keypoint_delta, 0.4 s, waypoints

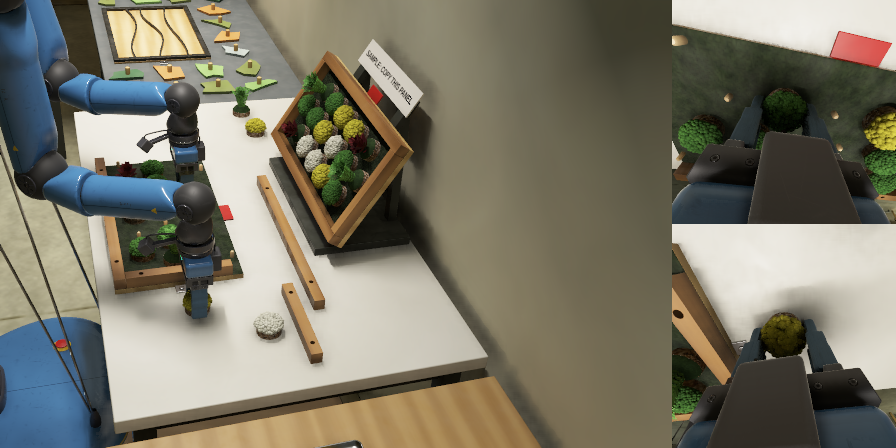R -188 1007 1218, 0 100 0, 30 0 -95, 52. L -269 995 1602, 0 100 0, 31 0 -95, 52. Base. Camera 1027, 4 55 83, 100 -8 0

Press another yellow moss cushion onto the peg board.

R502484500503500488497500512 L500504500505500486496500515 B500500500
